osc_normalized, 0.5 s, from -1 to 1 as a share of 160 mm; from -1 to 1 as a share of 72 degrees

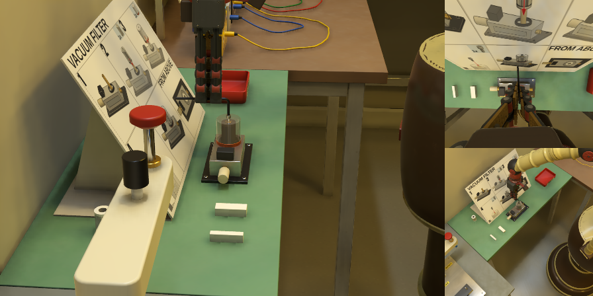R 507 334 133, 2 4 -100, 30 -95 -3, 3. Camera 76 1458 616, 31 -84 -44, -94 -33 -1

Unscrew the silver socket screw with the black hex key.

[-0.035, 0.066, -0.006, 0.004, -0.003, 0.288, 1.00]
